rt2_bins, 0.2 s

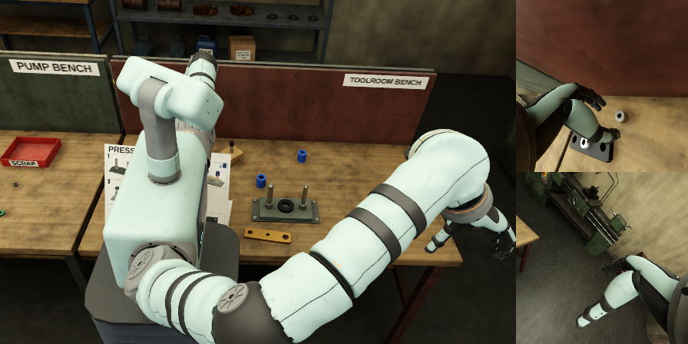R 507 -240 616, 0 0 -100, 100 0 0, 81, tips 13 -10 103, 18 89 104, 3 90 105. L -156 747 92, 0 0 -100, 77 -64 0, 46, tips 13 -10 104, 18 -69 105, 4 -69 106. Base. Camera 176 -603 1083, 3 74 -67, 100 0 4

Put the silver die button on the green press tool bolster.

0 128 128 128 128 128 128 0 128 128 128 128 128 128 128 128 128 122 129 124 128 127 132 109 128 128 128 128 128 128 128 128 128 128 128 128
